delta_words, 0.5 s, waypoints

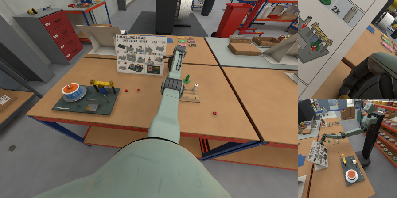R 202 558 815, 0 100 4, 9 -4 100, 22, tips 19 35 149, 31 75 150, 8 77 150, -13 49 76. Base. Head 7 52. Camera 578, 0 79 62, 100 0 0

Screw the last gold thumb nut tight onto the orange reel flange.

R up 11 close 15t502513497i499493498m500494498r500501495 B500500500
